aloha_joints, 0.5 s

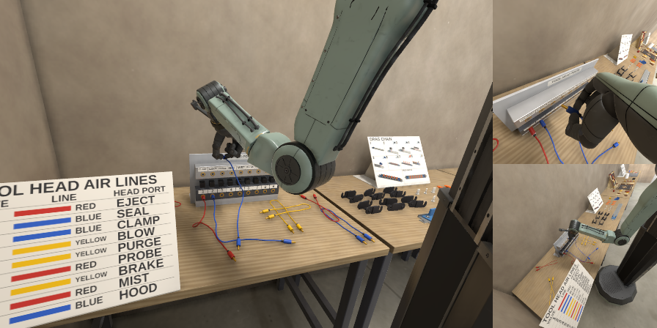R joints 21 10 105 -33 -100 84, 515 -281 235, 24 -1 -97, -35 -93 -7, 1, tips 23 41 128, 24 68 131, 8 54 76, -13 52 67. Torso joints 830. Base. Camera 103 386 491, 41 -85 -32, -89 -45 6
[0.367, 0.175, 1.839, -0.581, -1.749, 1.462, 0.01, 0.023, 0.041, 0.128, 0.024, 0.068, 0.131, 0.008, 0.054, 0.076, -0.013, 0.052, 0.067, 0.830, 0.000, 0.000, 0.000]

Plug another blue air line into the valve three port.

[0.422, 0.143, 1.770, -0.476, -1.735, 1.519, 0.00, 0.024, 0.046, 0.126, 0.025, 0.062, 0.128, 0.008, 0.053, 0.077, -0.013, 0.052, 0.067, 0.830, 0.000, 0.000, 0.000]
